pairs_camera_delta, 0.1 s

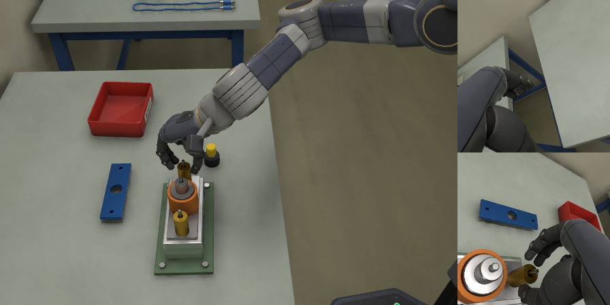R -89 24 878, 0 70 72, -90 -31 31, 31, tips 13 23 124, 24 68 125, 6 69 125, -10 42 61, -22 40 55. L 118 283 399, 1 70 71, 98 -13 12, 96, tips 15 12 123, 21 -106 124, 4 -106 125, -13 -107 122, -28 -104 102. Base. Camera 760, -1 -70 -71

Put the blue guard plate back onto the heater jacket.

R: position x=-1 y=-6 z=-5 rotation rx=+0.0 ry=-0.3 rz=-0.4 grip=+8 thumb thumb_x=+1 thumb_y=-7 thumb_z=+0 index index_x=+0 index_y=+9 index_z=+0 middle middle_x=+0 middle_y=+9 middle_z=+0 ring ring_x=+0 ring_y=-1 ring_z=+4 little little_x=+1 little_y=-1 little_z=+4 | L: position x=+0 y=+0 z=+0 rotation rx=+0.1 ry=+0.0 rz=+0.0 | base forward=+0 left=+0 turn_left=+0.0
